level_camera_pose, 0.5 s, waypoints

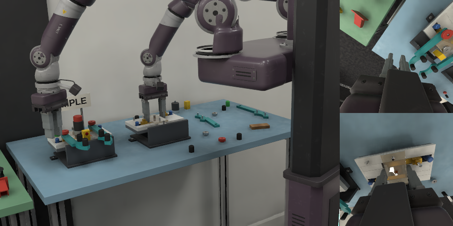R -78 452 1557, 0 100 0, 86 0 51, 55. L -358 386 1212, -1 100 0, 49 1 87, 21. Base. Camera 527, -1 27 96, 100 5 0
R480613639500600500586500551055 L411597553499600500549501587021 B500500500

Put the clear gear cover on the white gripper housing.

R481613639500600500586500551070 L412596553499600500549501587037
